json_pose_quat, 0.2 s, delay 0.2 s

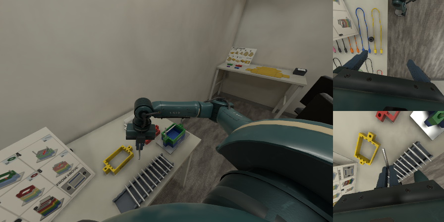R 413 -130 151, 7 19 -98, -44 -87 -20, 7. L 131 459 227, 0 0 -100, -100 0 0, 110. Base. Head -36 37. Camera 99 -51 582, 64 -47 -61, -59 -81 0
{"right": {"position": [0.413, -0.130, 0.151], "rotation": [0.102, -0.968, 0.230, -0.011], "gripper": 0.007}, "left": {"position": [0.131, 0.459, 0.227], "rotation": [0.001, -0.706, 0.709, -0.001], "gripper": 0.110}, "base": [0.000, 0.000, 0.000], "head": [-0.628, 0.650]}

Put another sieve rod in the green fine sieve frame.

{"right": {"position": [0.461, -0.200, 0.168], "rotation": [0.139, -0.922, 0.361, -0.036], "gripper": 0.000}}
